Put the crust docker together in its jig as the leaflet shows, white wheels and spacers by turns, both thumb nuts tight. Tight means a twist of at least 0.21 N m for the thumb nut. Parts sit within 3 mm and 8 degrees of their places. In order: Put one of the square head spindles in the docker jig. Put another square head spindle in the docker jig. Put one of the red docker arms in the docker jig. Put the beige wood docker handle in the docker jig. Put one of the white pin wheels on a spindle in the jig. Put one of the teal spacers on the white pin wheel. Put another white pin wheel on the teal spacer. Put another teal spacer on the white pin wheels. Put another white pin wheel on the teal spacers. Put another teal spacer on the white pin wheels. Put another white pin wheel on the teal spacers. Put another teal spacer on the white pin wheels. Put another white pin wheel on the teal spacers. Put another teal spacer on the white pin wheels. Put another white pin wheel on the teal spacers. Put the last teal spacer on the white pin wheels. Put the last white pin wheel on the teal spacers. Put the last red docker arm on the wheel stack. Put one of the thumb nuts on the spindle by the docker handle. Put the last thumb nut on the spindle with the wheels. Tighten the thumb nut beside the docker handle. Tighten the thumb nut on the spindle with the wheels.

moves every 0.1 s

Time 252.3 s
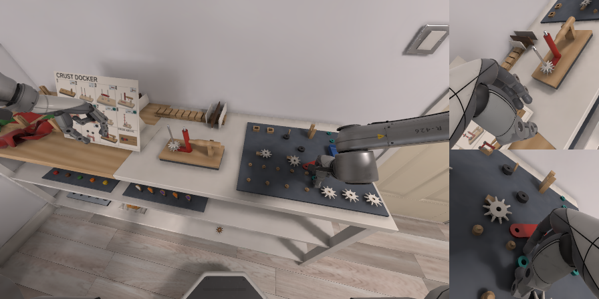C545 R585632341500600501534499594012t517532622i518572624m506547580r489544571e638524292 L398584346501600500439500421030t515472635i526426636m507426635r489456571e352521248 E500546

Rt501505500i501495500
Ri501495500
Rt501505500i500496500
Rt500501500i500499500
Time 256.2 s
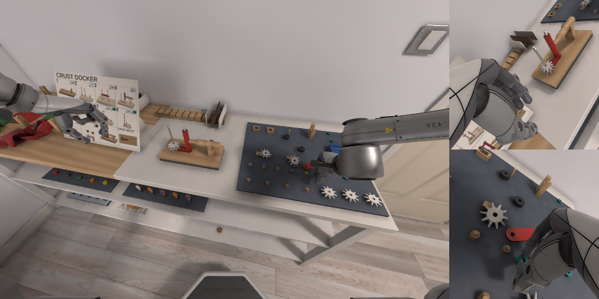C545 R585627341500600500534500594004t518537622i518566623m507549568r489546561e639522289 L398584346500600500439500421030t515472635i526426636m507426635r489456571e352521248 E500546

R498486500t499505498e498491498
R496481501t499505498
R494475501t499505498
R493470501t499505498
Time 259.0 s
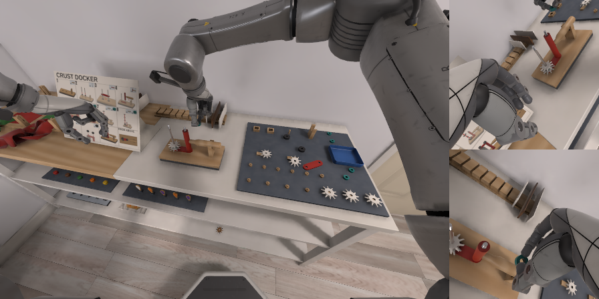C545 R473589369493598482524519595004t517537622i519565623m507549568r489546561e555509330 L399584346500600500439500421030t515472635i526426636m507426635r489456571e353520248 E500546

R453499513499498502500t499506498
R457499512499499503500t499506498
R461499512499499503500t499506498
R466499511t499506498
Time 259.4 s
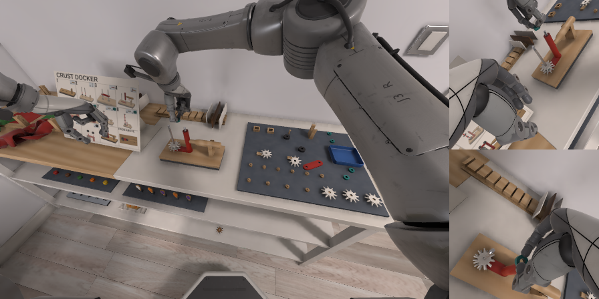C545 R455589374491597478521523595004t517537622i519565623m507549568r489546561e538516330 L399584346500600500439500421030t515472635i526426636m507426635r489456571e353520248 E500546

R472501509500499501500t499506498
R477503507500499501500t499506498
R486507504t499506498
R494510502t499506497
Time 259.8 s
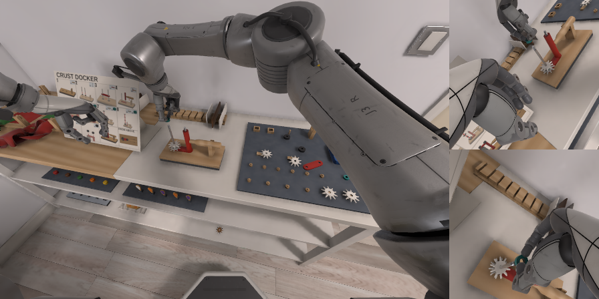C545 R446591376491597477520524595003t517537622i519565623m507549568r489546561e526522328 L399584346501600500439500421030t515472635i526426636m507426635r489456571e353520248 E500546

R499509501501500501500t499506497
R501506500t499506497
R501503499t499506498
Rt499506498
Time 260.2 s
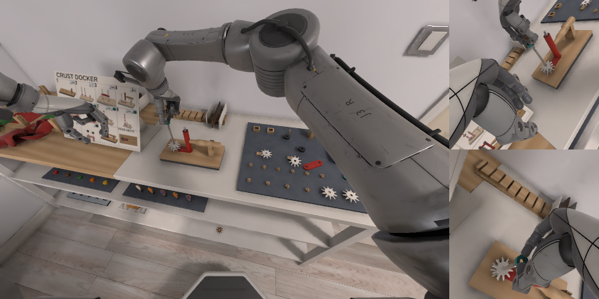C545 R445594376490597478520524595004t517537622i519565623m507549568r489546561e526524329 L399584346501600500439500421030t515472635i526426636m507426635r489456571e353520248 E500546

Rt499506498
Rt499506498
Rt499506498
Rt499506498
R502498499t499506498
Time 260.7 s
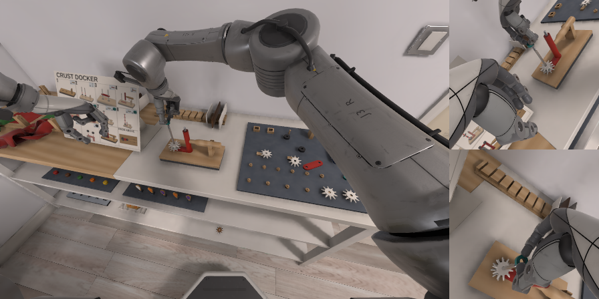C545 R445594376490597478520524595004t517537622i519565623m507549568r489546561e526524329 L399584346501600500439501421030t515472635i526426636m507426635r489456571e353520248 E500546

Rt499506498
Rt499506498
R502499498t499506498
Rt499506497
Rt499506497
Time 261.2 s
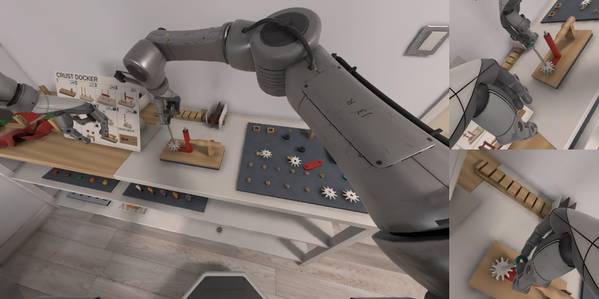C545 R446594376490597478520524595004t517537622i519565623m507549568r489546561e526524329 L399584346501600500439501421030t515472635i526426636m507426635r489456571e353520248 E500546

Rt499506498
Rt499506498
R501499499500500499500t499506498
R501500498t499507498
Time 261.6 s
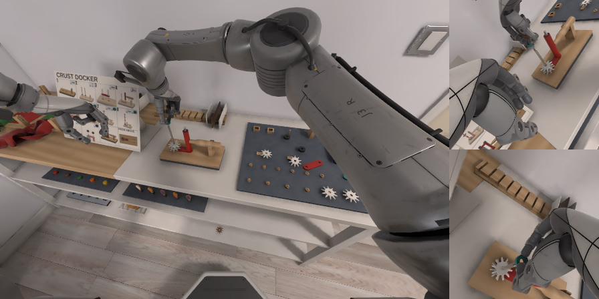C545 R446594376491597478520524595004t517537622i519565623m507549568r489546561e526524329 L399584346501600500439500421030t515472635i526426636m507426635r489456571e353520248 E500546

R501501498500500498500t499507498
R501501498499500498500t499506498
R501500498499500498500t499506497
R502500498t499506497
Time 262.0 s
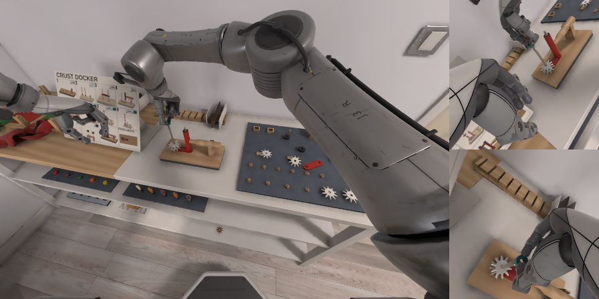C545 R446594376493597477521524595003t517537622i519565623m507549568r489546561e524525328 L399584346501600500439500421030t515472635i526426636m507426635r489456571e353520248 E500546

R502500498500500499500t499506497
Rt499506498
Rt499506498
R501500498t499506498
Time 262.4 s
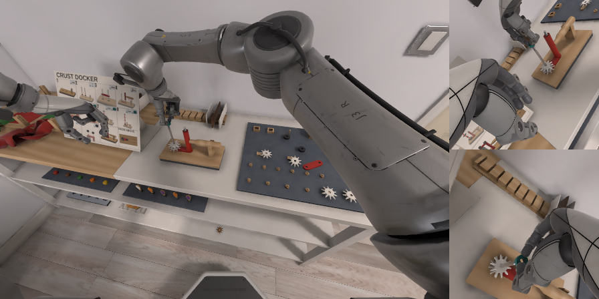C545 R446595376494597477521524595004t517537622i519565623m507549568r489546561e524525328 L399584346501600500439501421030t515472635i526426636m507426635r489456571e353520248 E500546

R501501498t499507498
R501501499t499507498
R501501499t499506497
R501501499t499506497
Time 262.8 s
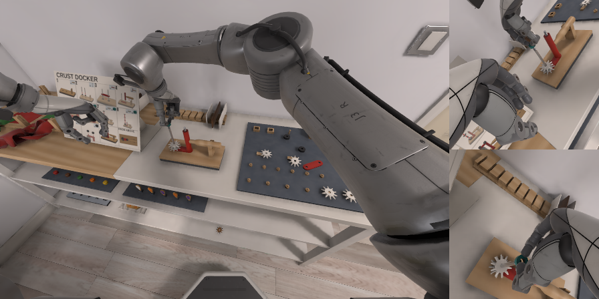C545 R446596376494597477521524595003t517537623i519565623m507549568r489546561e523525328 L399584346501600500439501421030t515472635i526426636m507426635r489456571e353520248 E500546

R502502499t499506497
R502502499t499506498
R501502499t499506498
R501502499t499506498
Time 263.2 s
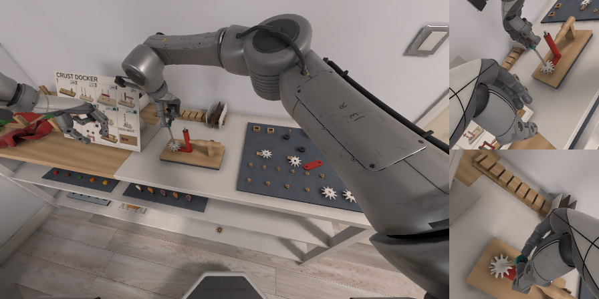C545 R446597376494597477521524595004t517537622i519565623m507549568r489546561e523526328 L399584346501600500439500421030t515472635i526426636m507426635r489456571e353520248 E500546

Rt500507498
R501500498t500507498
Rt500507497
Rt500506497
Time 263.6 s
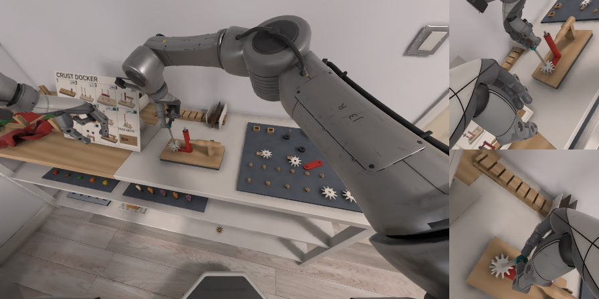C545 R446597376494597477521524595003t517537623i519565623m507549568r489546561e523526328 L399584346501600500439500421030t515472635i526426636m507426635r489456571e353520248 E500546

Rt500506497
R501500499t499506498
Rt500506498
R501501499t500506498
